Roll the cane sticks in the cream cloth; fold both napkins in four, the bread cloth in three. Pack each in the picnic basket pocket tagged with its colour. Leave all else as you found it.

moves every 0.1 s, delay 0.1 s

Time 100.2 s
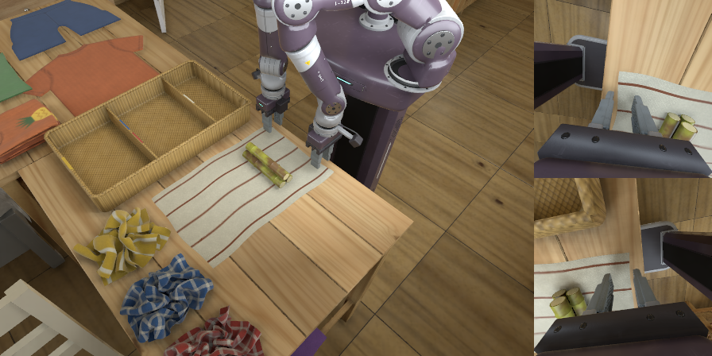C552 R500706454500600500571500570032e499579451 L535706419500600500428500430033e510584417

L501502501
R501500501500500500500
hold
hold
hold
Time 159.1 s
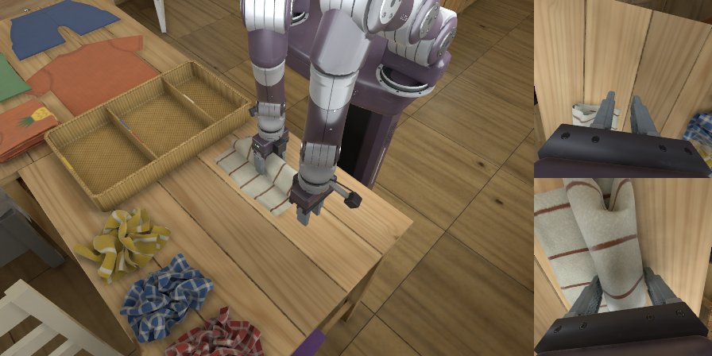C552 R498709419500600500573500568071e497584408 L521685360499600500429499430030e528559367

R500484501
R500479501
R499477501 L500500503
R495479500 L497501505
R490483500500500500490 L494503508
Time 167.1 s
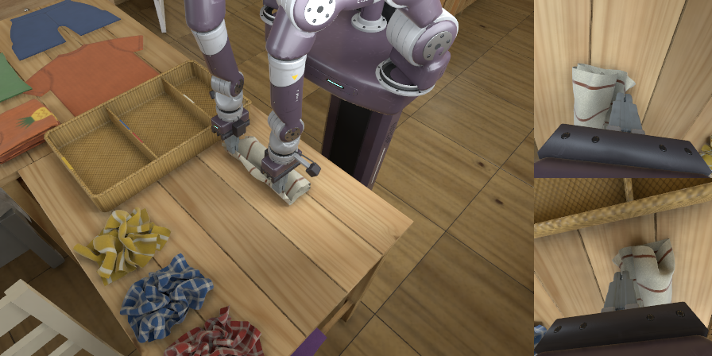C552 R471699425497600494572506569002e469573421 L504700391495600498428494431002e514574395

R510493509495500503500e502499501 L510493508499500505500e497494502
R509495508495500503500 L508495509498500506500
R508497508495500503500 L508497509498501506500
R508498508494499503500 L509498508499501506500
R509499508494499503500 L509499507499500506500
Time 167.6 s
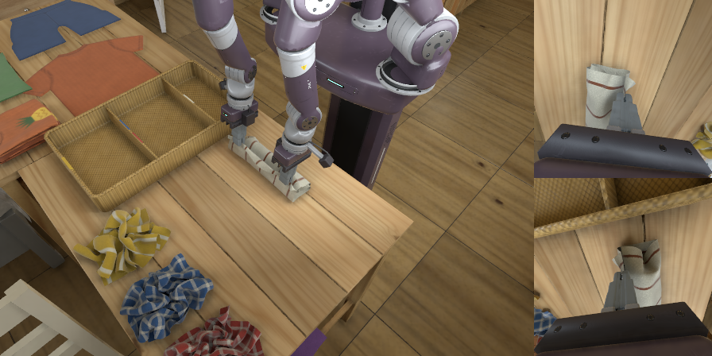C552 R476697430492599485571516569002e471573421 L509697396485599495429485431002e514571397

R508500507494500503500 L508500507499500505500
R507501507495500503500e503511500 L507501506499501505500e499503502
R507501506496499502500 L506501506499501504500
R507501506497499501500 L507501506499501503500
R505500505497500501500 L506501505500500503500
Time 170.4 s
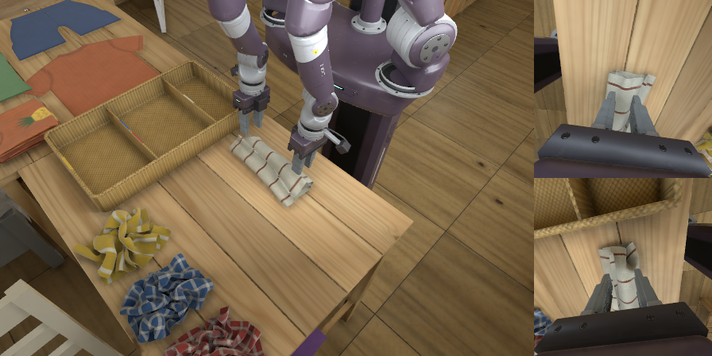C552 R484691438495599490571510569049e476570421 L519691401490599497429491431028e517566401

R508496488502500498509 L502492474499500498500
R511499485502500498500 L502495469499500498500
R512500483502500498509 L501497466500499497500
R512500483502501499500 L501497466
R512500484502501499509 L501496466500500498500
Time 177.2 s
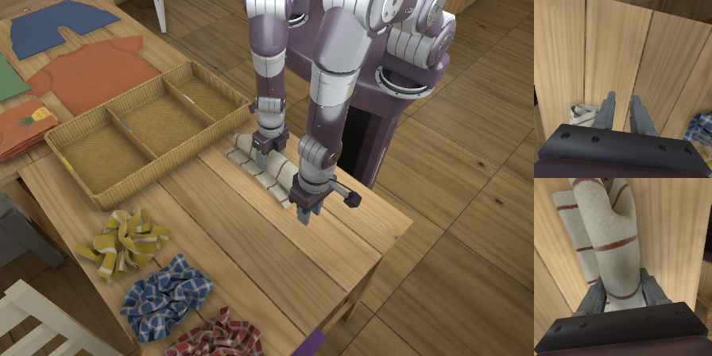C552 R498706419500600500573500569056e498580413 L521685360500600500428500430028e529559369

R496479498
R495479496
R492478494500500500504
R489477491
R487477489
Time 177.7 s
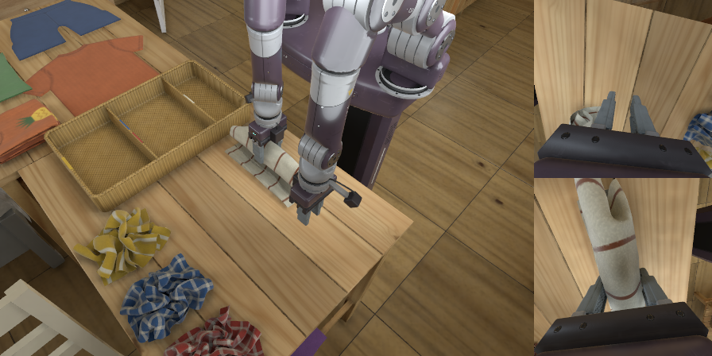C552 R496696417500600500573500569056e496569417 L521685360500600500428500430028e529559369

R487476488
R487476487
R486476487
R485477487
R485478487
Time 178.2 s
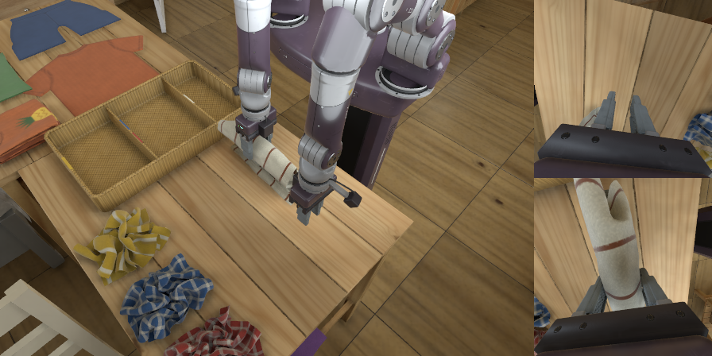C552 R489683410500600500573500569056e492558424 L521685360500600500428500430028e529559369

R484481486
R483484485
R481489483
R480493482
R479496481
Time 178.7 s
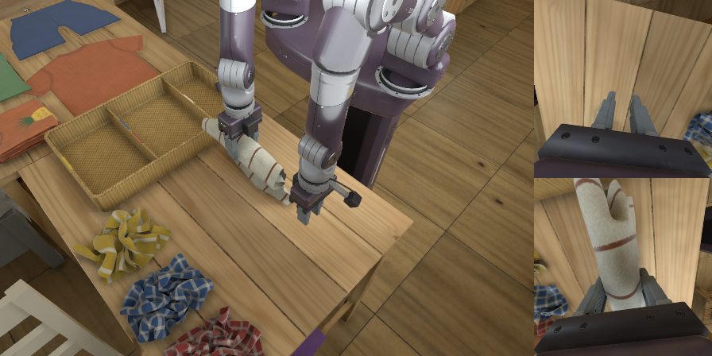C552 R480675402500600500573500569056e488553427 L521685360500600499428499430028e529559369

R479497481
R478497480
R478498480
R478498480
R480497481
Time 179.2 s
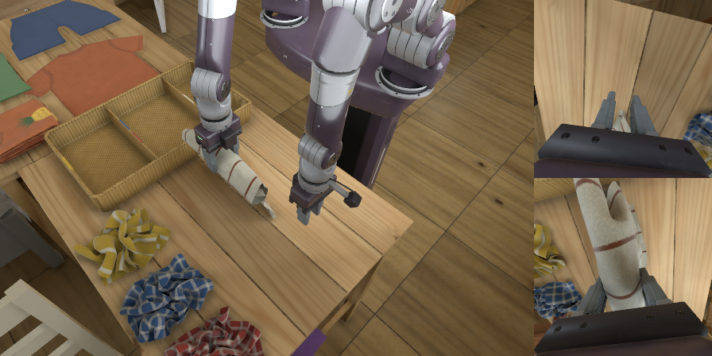C552 R468674390500600500573500569056e483558425 L521685360500600499428499430028e529559369

R482496483
R484497485
R488497489
R493498494
R497498498
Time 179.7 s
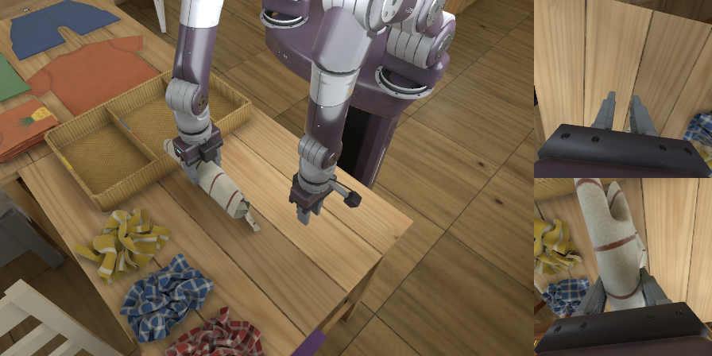C552 R459673381500600500573500569056e478563422 L521685360500600500428499430028e529559369

hold
hold
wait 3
R502498500500498500500 L501499499
R504498498500496500500 L503499496
R506499495500493500500 L505498491
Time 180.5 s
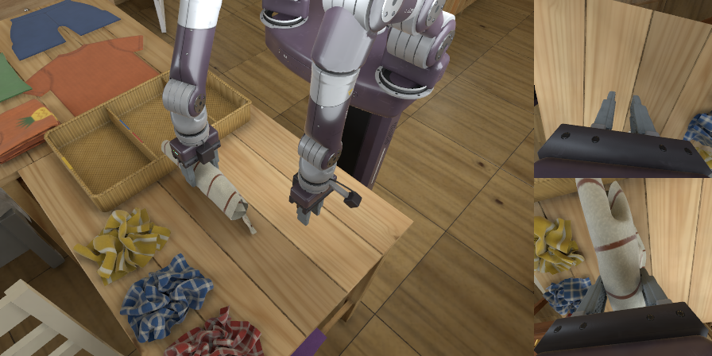C552 R458673380500600500572500569056e478563422 L521685360500600500428500430028e529559369

R508499493499490500500 L506498487
R510498491499487500500 L506498483
R511498490500485500500 L508497480
R511498490500484500500 L508496479
R512498491499485500500 L508497480
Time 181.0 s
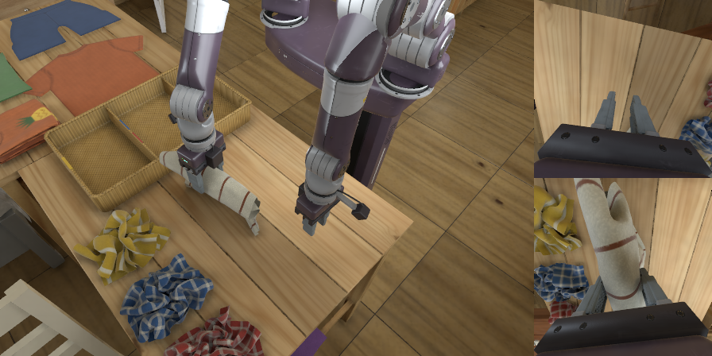C552 R463673376500600500556500583056e481565420 L524685352500600500428500430028e534559365

R511500493499486500500 L508498482
R510502496500488500500 L507498485
R509504502500491500500 L505498489
R507507507500494500500 L503498493
R507510513 L502498497
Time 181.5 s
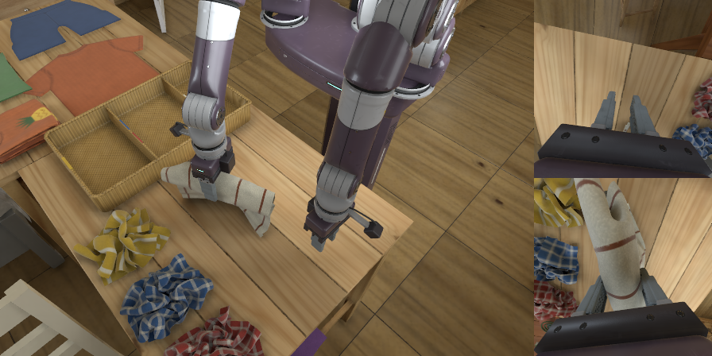C552 R468675373500600500535500593056e484566418 L528684343500600500428500430028e539560361

R507513517500499500500
R507516519
R507517519 L500499501
R506518519
R506518519
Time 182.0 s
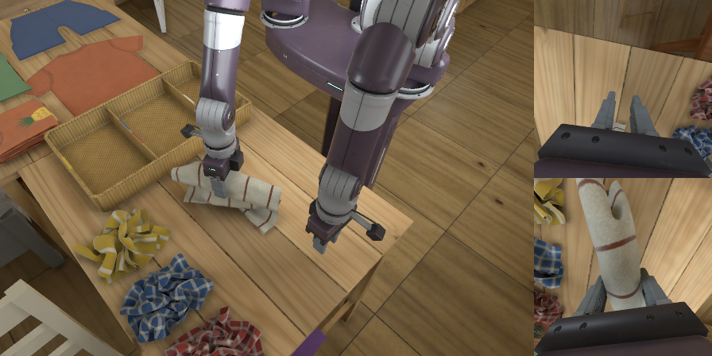C552 R472683380500600500533500594056e485568418 L529684342500600500428500430028e540560360

R506518519
R506518520
R506518519
R507518519
R508518519
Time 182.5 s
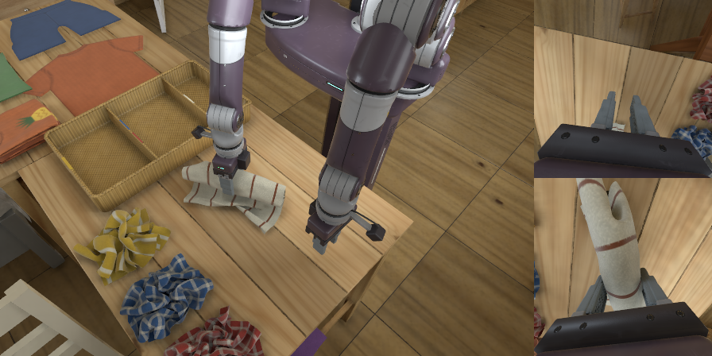C552 R475694390500600500533500594056e484572416 L529684341500600500428500430028e540560360

R507518519
R506517519
R506516518
R506514517
R506511516
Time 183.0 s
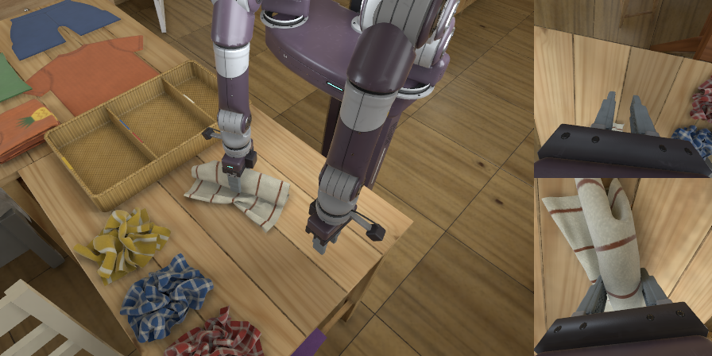C552 R478704399500600500533500594056e484579415 L529684341500600500428500430028e540560360

R506508516
R505505514
R504503512
R503501509
R502500507
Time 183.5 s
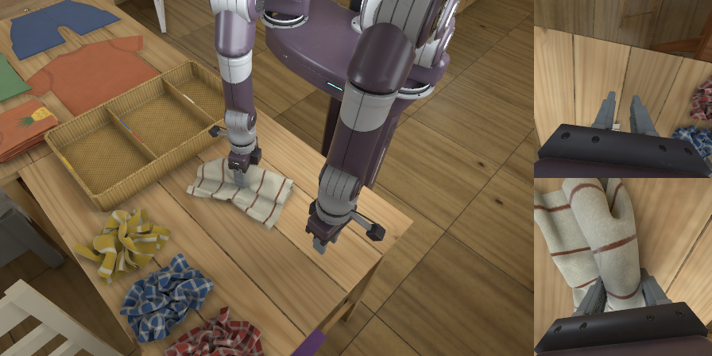C552 R481709406500600500533500594056e484582415 L529684342500600500428499430028e540560360

R501500505
hold
hold
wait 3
L499499502
hold
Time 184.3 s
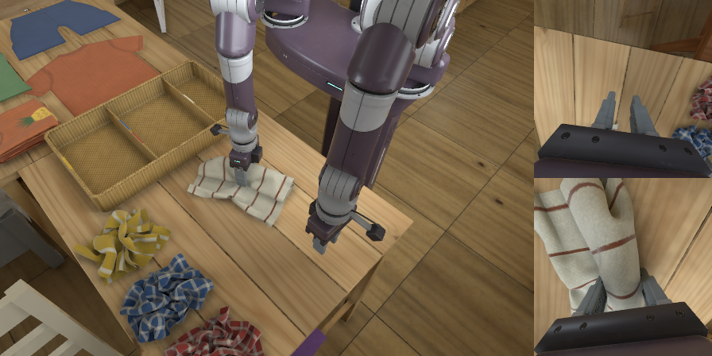C552 R481709408500600500533500594056e484583415 L529684341500600500428500430028e540560360

hold
hold
R500500500500500500515
R500500499500499500512
R499499497
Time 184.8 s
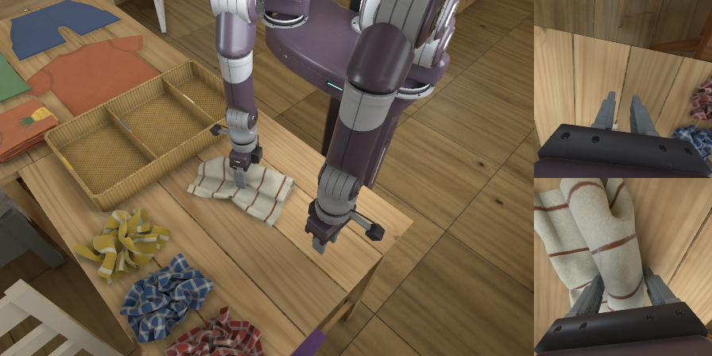C552 R481709408500600500533500594071e484583415 L528684342500600500428499430028e539560360

R498499496500500500513
R498499496
R498499496500500500515
R499499496499500500500
R499499497498500501500
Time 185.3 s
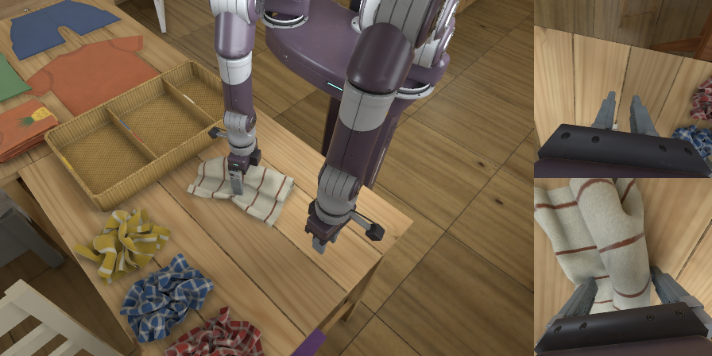C552 R480709405500600500532500595094e483583414 L528684342500600500428500430028e539560360

R499497498494500502500
R499495500490500504500
R500494501486500505500
R500493501485500505500
R500492500484500505500
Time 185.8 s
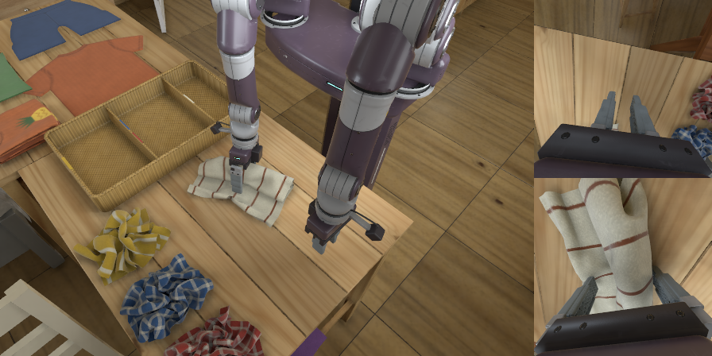C552 R480707404495598484532517593094e484582416 L528684342500600500428500430028e539560360

R500492501485500506500
R500492501488500505500
R500492500491500503500
R500493498496500501500
R499494498501500499500
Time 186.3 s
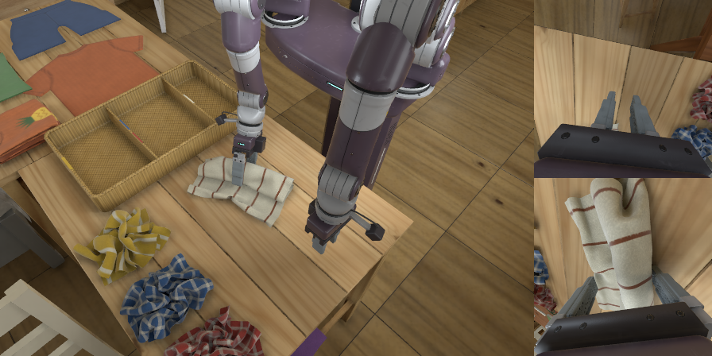C552 R480703404487592463530539587094e485582417 L528684342500600500428500430028e539560360

R499494497504500498500
R499494497505500498500
R499495497505499499500
R498495496505500499500
R498495496505500498500
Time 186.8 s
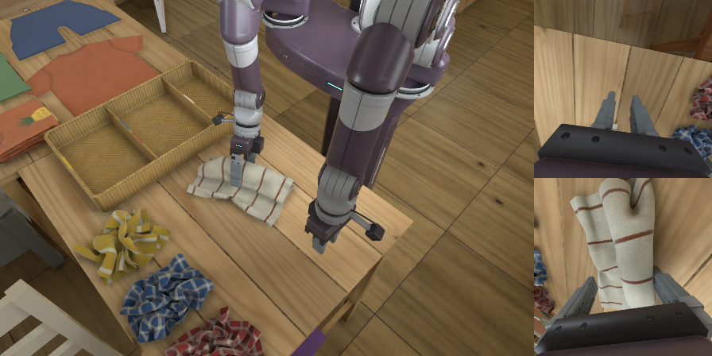C552 R479701402490595470530532590094e485577418 L528684342500600500428500430028e539560360

R498495496504500498500
R498495496504500499500
R499495496504500499500
R499496496504500498500
R498496495504500498500
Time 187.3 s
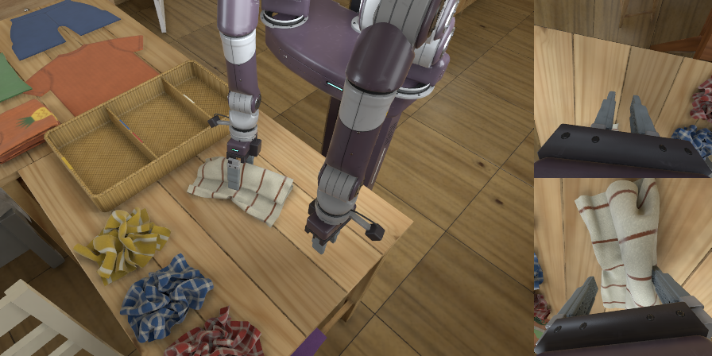C552 R478699399492597477531524592094e485574418 L528684342500600500428500430028e539560360

R498497495504500499500
R498497495504500499500
R498497495503500499500
R497497495503500499500
R497498494503500499500
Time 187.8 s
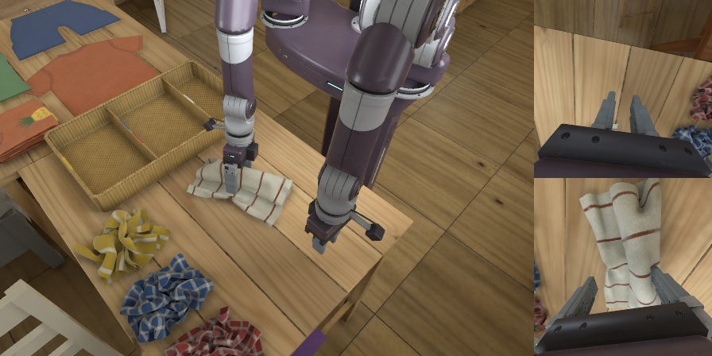C552 R477697396495599485531516594094e485573418 L528684342500600500428499430028e539560360

R498498495504500499500
R498498494504500499500
R498499494503500499500
R498499494503500499500
R498499495503500499500
